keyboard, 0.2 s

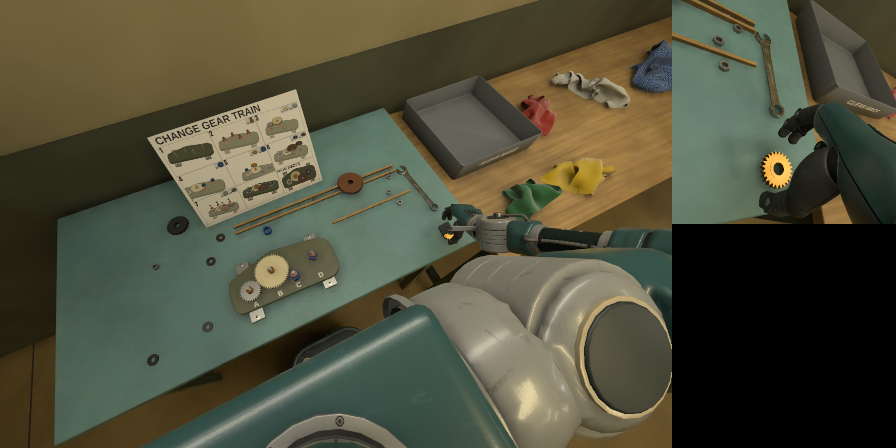R 340 707 335, 0 100 -1, 6 1 100, 67, tips 15 6 124, 24 87 126, 6 87 125, -10 40 66, -21 39 59. Base. Camera 1615, 0 90 45, 100 0 0

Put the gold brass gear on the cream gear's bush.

> d21 f18 w3 e1
